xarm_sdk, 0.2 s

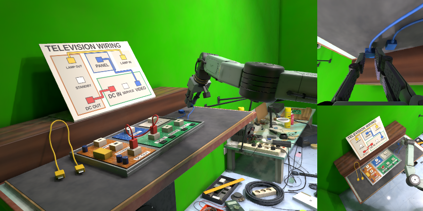R 921 -170 63, 54 -35 -77, 54 84 0, 21. Base. Camera 395 819 308, 57 -79 -22, -82 -57 -8
arm.set_servo_cartesian([920.9, -169.6, 62.8, -179.7, 39.9, 147.6])
arm.set_gripper_position(148)
base.move(0.0, 0.0, 0.0)

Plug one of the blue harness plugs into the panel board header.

arm.set_servo_cartesian([921.1, -166.8, 67.8, -177.2, 40.1, 152.0])
arm.set_gripper_position(1)
